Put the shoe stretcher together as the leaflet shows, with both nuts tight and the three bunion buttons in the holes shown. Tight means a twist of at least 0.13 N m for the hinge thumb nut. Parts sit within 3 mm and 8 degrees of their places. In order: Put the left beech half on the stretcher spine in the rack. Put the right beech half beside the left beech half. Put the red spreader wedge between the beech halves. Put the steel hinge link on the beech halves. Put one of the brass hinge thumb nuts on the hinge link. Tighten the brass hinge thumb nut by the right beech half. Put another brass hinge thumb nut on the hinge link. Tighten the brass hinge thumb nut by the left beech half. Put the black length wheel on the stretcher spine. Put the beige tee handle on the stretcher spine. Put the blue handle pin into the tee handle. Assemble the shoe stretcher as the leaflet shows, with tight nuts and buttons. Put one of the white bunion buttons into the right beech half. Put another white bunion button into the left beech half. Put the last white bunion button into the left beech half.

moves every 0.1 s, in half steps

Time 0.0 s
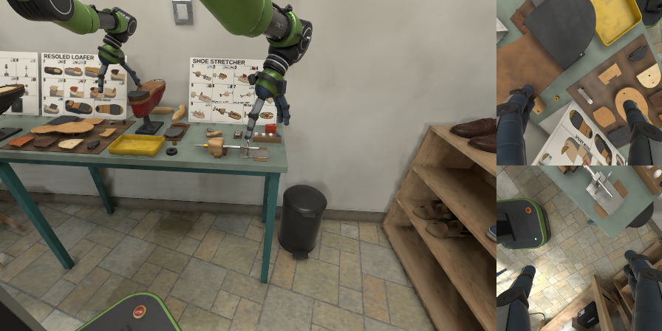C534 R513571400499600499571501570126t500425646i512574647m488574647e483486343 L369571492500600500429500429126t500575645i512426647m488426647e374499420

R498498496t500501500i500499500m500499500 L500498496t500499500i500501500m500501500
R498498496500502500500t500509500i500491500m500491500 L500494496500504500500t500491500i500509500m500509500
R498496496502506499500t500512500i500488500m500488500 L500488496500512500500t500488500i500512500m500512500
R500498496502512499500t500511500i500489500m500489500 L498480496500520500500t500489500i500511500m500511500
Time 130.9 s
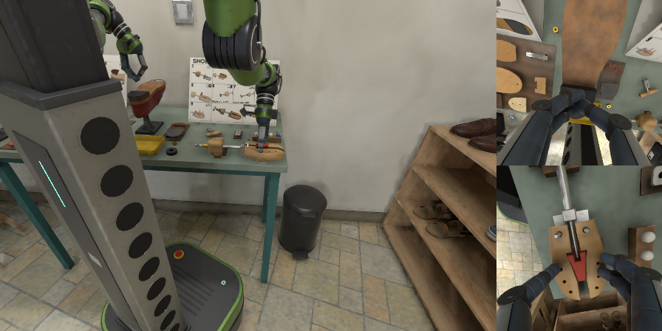C534 R514606440499600502513498599065t500459646i512543647m488538647e492517380 L390561489500600500600500504000t500500642i512500645m488498645e396517406

Rt500472500i500525500m500528500
Rt500482499i500514500
hold
hold
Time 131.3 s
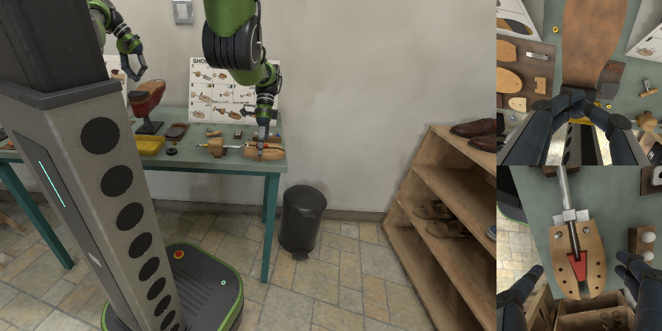C534 R514606440499600502513498599107t500437645i512561647m488561647e492517380 L390561489500600500600500504000t500500642i512500645m488498645e396517406

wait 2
R499498498
R499494498
R502492499
R505492497
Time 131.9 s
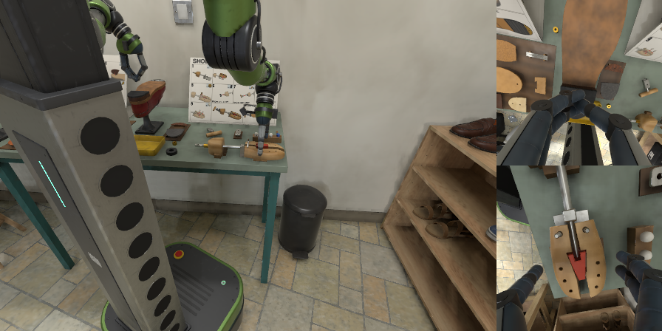C534 R514605440499600502513498599108t500437645i512561647m488561647e492517380 L390561489500600500600500504000t500500642i512500645m488498645e396517406

R512494497500498500500
R514498498500496500500
R517500499499494498500
R517500499
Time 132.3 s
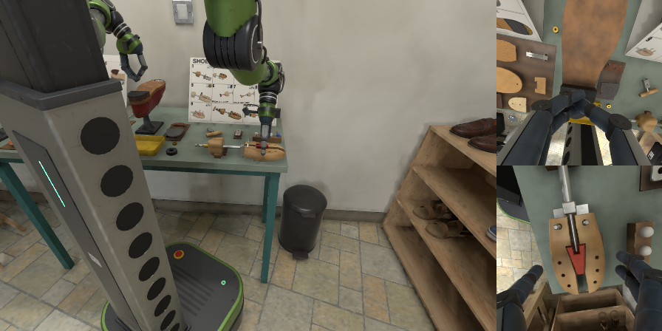C534 R516605439499600502511498599108t500437645i512561647m488561647e492517380 L390561489500600500600500504000t500500642i512500645m488498645e396517406

R514500498499496498500
R512500497
R507500497500498500500
R505498497
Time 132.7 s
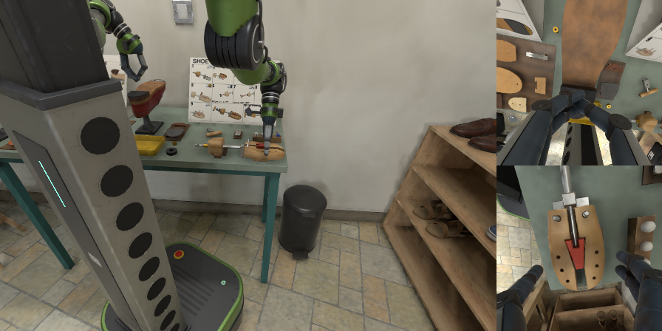C534 R518605439499600502509499600108t500437645i512561647m488561647e493517381 L390561489500600500600500504000t500500642i512500645m488498645e396517406

hold
hold
R499500498
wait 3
R499500498t500495500i500506500m500506500
R501502497500498500500
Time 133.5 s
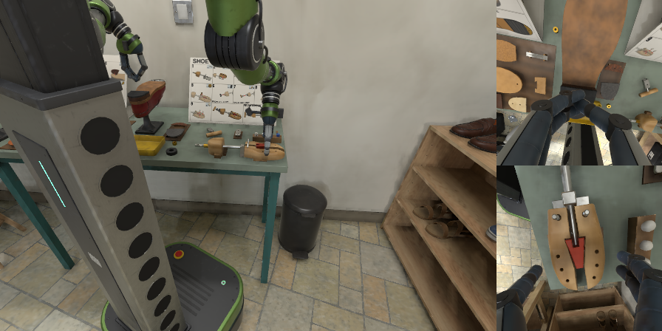C534 R519605439499600502509499600113t500435645i512564647m488564647e493517381 L390561489500600500600500504000t500500642i512500645m488498645e396517406

R501506497
R501510497i500501500
R499512498499498498500
R499512498497498499500
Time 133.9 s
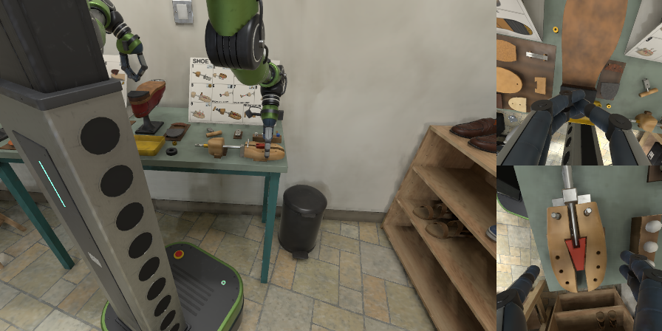C534 R519607439500600501508499600119t500432645i512567646m488567647e493516382 L390561489500600500600500504000t500500642i512500645m488498645e396517406

R499512498
R500512500500498500500
R499514498500498500500
R497514499
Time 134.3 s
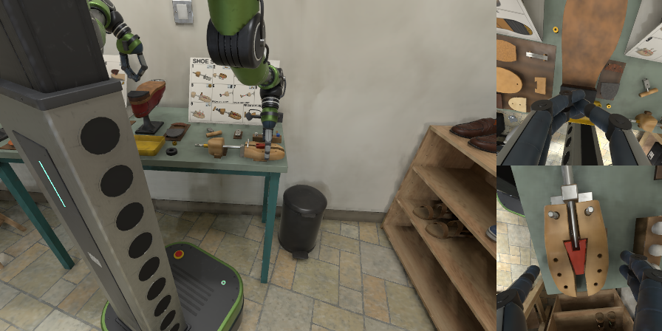C534 R519609439500600500506500600119t500432645i512567646m488567647e494516384 L390561489500600500600500504000t500500642i512500645m488498645e396517406

R497514499498498501500
R499512498
R499510498497496499500
R499508498
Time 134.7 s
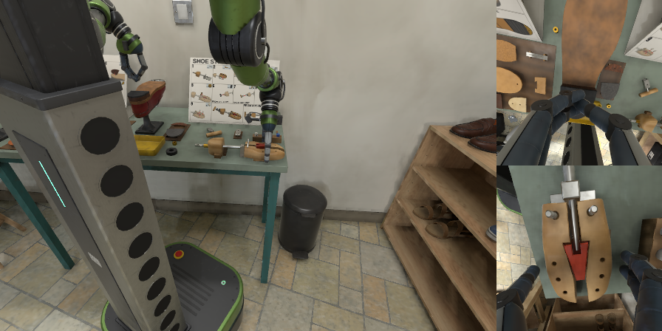C534 R519612439500600499505501600119t500432645i512567646m488567647e494516385 L390561489500600500600500504000t500500642i512500645m488498645e396517406

hold
hold
hold
Rt500506500i500495500m500496500
Rt500513500i500488500m500489500
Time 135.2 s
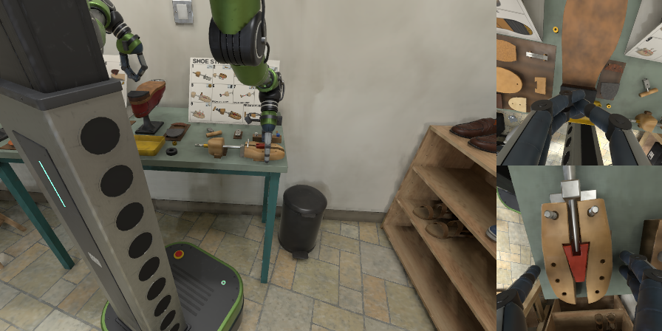C534 R518612439500600499504501600113t500435645i512565647m488565647e494515386 L390561489500600500600500504000t500500642i512500645m488498645e396517406

Rt500513500i500488500m500489500
Rt500512500i500488500m500489500
Rt500506500i500495500m500489500
Rt500502500i500495500m500496500
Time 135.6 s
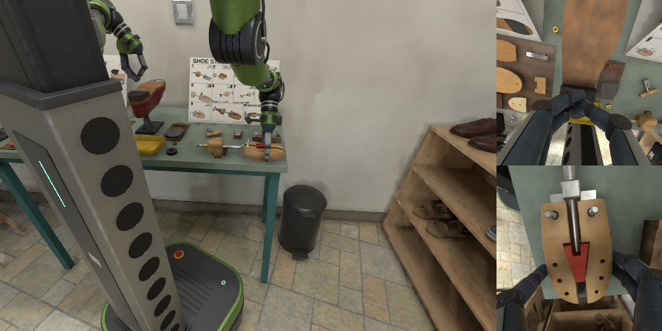C534 R518612439500600499504501600088t500447645i512553647m488552647e494515386 L390561489500600500600500504000t500500642i512500645m488498645e396517406

Rt500499500i500495500m500496500
Rt500503500i500498500m500499500
Rt500507500i500497500m500497500
Rm500498500
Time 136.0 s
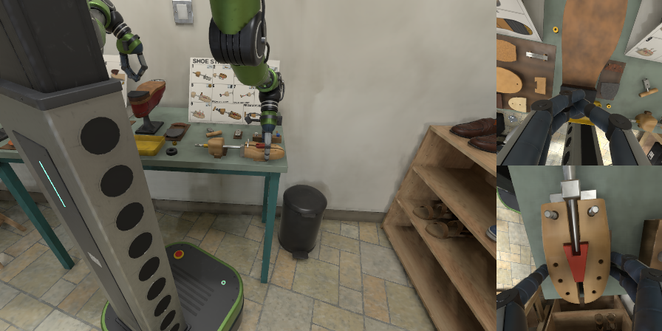C534 R518612439500600499504501600084t500450645i512550646m488550647e494515386 L390561489500600500600500504000t500500642i512500645m488498645e396517406

Rt500506500i500496500m500497500
Rt500506500i500495500m500496500
hold
Rt500501500i500497500m500498499
Rm500498500
Rt500501501
Ri500496500
Rt500503501m500497500
hold
Ri500495501
Rt500504500
Rm500497500
Ri500495500
Rt500504500i500494500
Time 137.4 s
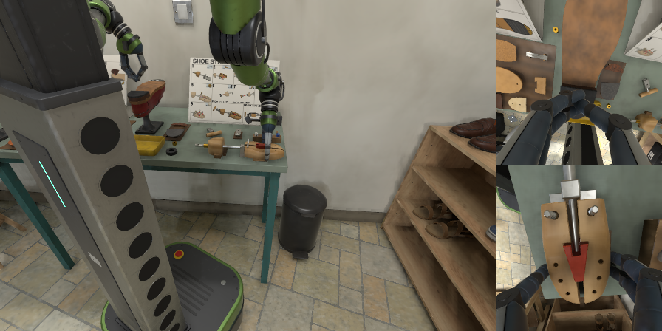C534 R519612439500600499504501600083t500450646i512549647m488549646e494515386 L390561489500600500600500504000t500500642i512500645m488498645e396517406

Rt500505500
hold
Ri500494500m500496500
Ri500493500
Rt500499500i500500501m500503500
Rt500493500i500505500m500508500
Rt500492500i500507500m500510500
Rt500492500i500507500
Rt500496500m500504500
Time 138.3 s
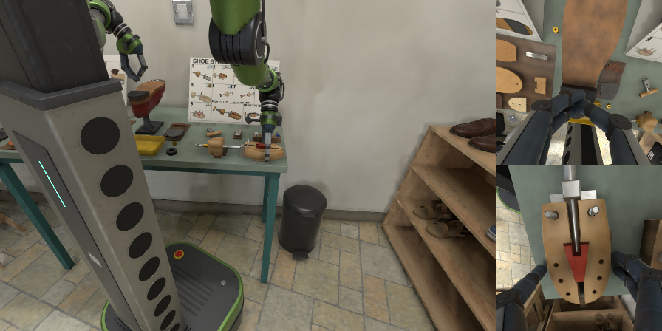C534 R518612439500600499504501600099t500442646i512556647m488558647e494515386 L390561489500600500600500504000t500500642i512500645m488498645e396517406

Rm500501500
R499496498
R499488498503502501500i500501499
R501476497504506500500
R501460497507508501500
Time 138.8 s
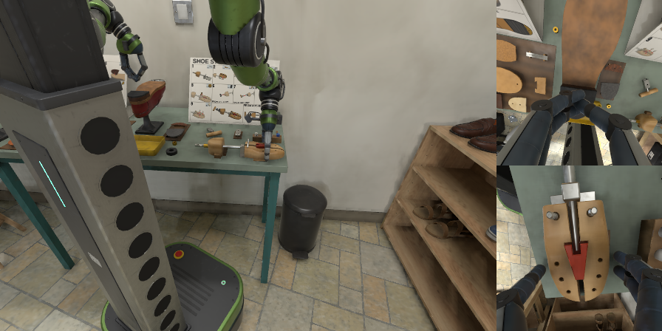C534 R518611439500600500506500600100t500441646i512558647m488558647e494516384 L390561489500600500600500504000t500500642i512500645m488498645e396517406

R499450498509514500500
R496444500513520499500
R491446504517528499500
R487450515519534498500
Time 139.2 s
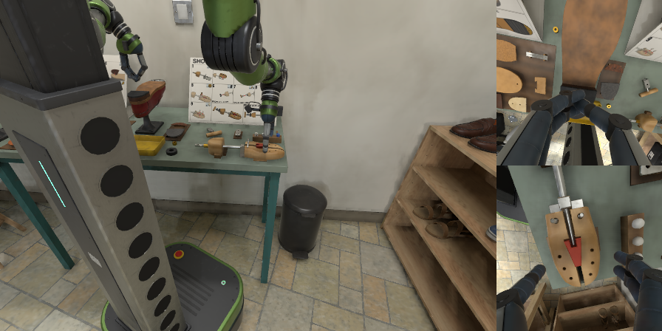C534 R518601440501600507517493598101t500441646i512558646m488558647e491517377 L390561489500600500600500504000t500500642i512500645m488498645e396517406

R484458523517536499500
R480466529517538499500
R478472532515538500500
R474476534512538501500
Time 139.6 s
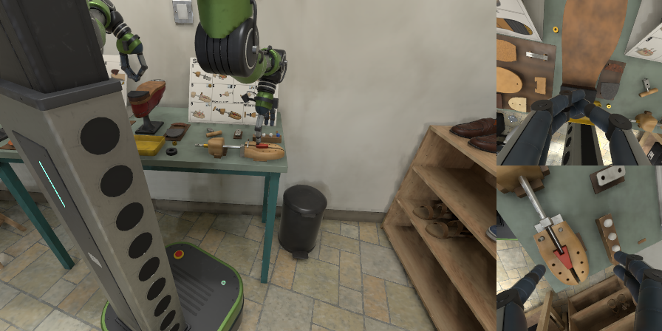C534 R515595445505598517539482590101t500441646i512558646m488558647e490518373 L390561489500600500600500504000t500500642i512500645m488498645e396517406

R472478535506540504500
R470482536504540505500
R469488538503540505500
R470494540501540506500
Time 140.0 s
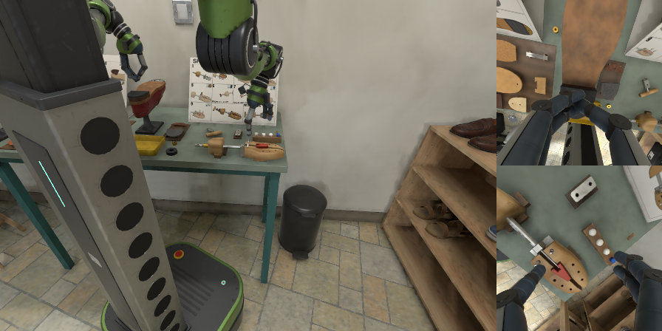C534 R509592452508598519561481577101t500441646i512558646m488558647e490518375 L390561489500600500600500504000t500500642i512500645m488498645e396517406

R469498543499540507500
R468500541497540508500
R467500544497540508500
R467504542498540510500
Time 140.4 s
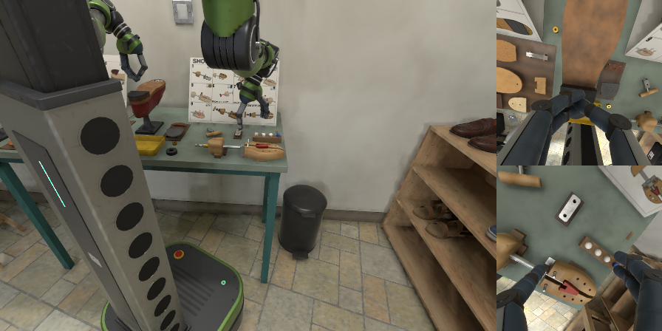C534 R504592460508599515579485560101t500441646i512558646m488558647e491517381 L390561489500600500600500504000t500500642i512500645m488498645e396517406

R467506542496540511500
R468512541495540509500
R471514542493540510500
R470520540493538510500
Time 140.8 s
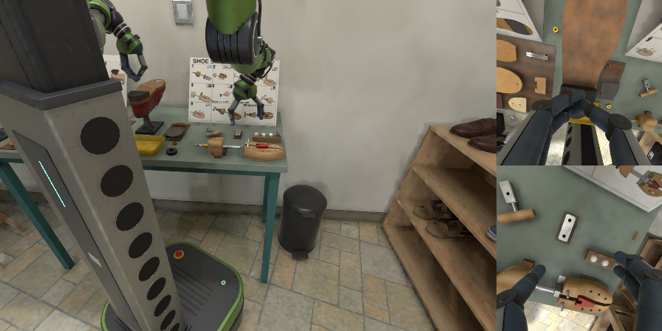C534 R498594468506599510592491538101t500441646i512558646m488558647e492515388 L390561489500600500600500504000t500500642i512500645m488498645e396517406

R471522538493538510500
R474528534494540507500
R477530531494540507500
R477532526494536507500
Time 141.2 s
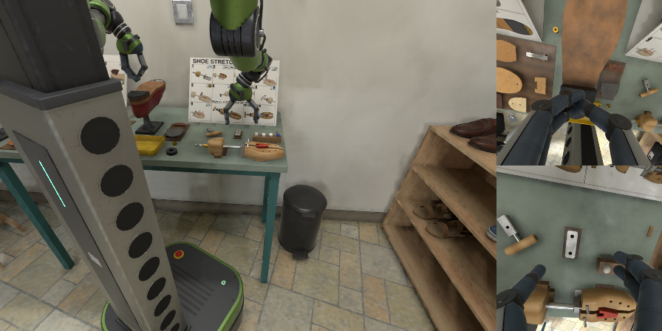C534 R493599475502600504599497515101t500441646i512558646m488558647e493513396 L390561489500600500600500504000t500500642i512500645m488498645e396517406

R480530523496532506500
R483526517497526503500
R487522510497522503500
R494512505
